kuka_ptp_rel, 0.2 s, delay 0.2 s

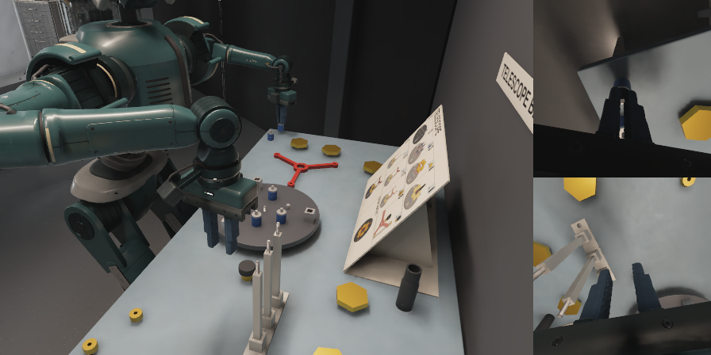R joints 115 70 -113 116 -83 87 -36, 397 -321 982, 1 -2 -100, -99 17 -1, 26. L joints 111 118 -120 110 -103 82 -124, 227 553 855, 0 0 -100, 87 -50 0, 7. Torso joints 385. Base. Camera 622 -753 1382, -28 82 -50, 94 33 1

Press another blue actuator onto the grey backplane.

R: PTP_REL {A1 0.07, A2 0.03, A3 0.03, A4 0.03, A5 0.04, A6 0.08, A7 0.01}
L: PTP_REL {A1 1.30, A2 -3.05, A3 -0.37, A4 6.10, A5 0.89, A6 2.01, A7 8.85}
L: GRIP(0.0)
